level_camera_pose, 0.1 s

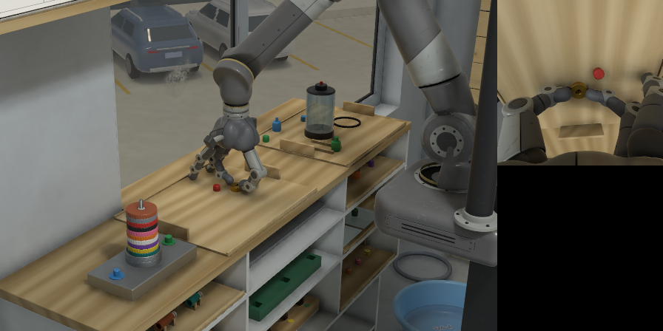R -24 796 1739, 0 100 0, -75 -1 66, 23, tips 0 -26 158, 30 111 167, 0 20 160, -30 112 168. Base. Camera 812, 0 39 92, 100 -1 0
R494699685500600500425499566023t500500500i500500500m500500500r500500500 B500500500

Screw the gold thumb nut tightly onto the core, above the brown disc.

R494698685500600500425500566007t500504499m500495498r500505496
